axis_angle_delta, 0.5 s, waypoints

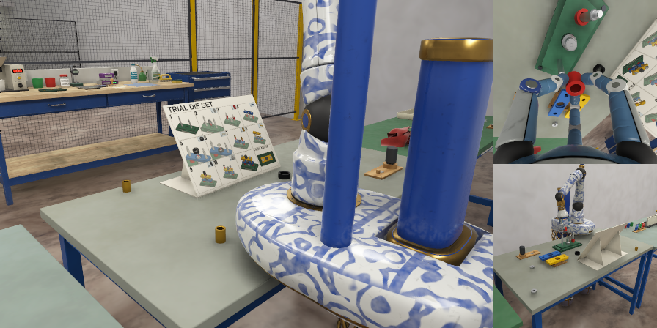R 270 -344 186, 19 8 -98, 98 -1 19, 24, tips 0 -19 146, 17 9 146, -18 10 146. Base. Camera -336 666 442, 65 -69 -30, -73 -69 1

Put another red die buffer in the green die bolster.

position: -0.8 -1.9 -0.5; rotation: -0.95 0.06 -0.31 0.5; gripper: 0.9; thumb: 0.0 1.2 -0.6; index: -1.5 -0.9 -0.8; middle: 1.5 -0.9 -0.8
base: 0.0 0.0 0.0
